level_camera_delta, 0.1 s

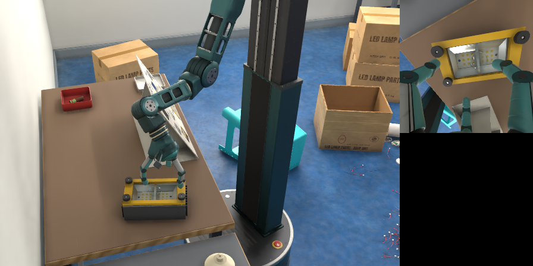R -112 991 1138, -1 100 0, -79 -1 61, 112, tips 0 -65 153, 56 32 153, -55 32 153. Base. Camera 1117, 0 58 81, 100 0 0

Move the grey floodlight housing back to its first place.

R492498498501445499531t500484500i515509499m484509499 B500500500
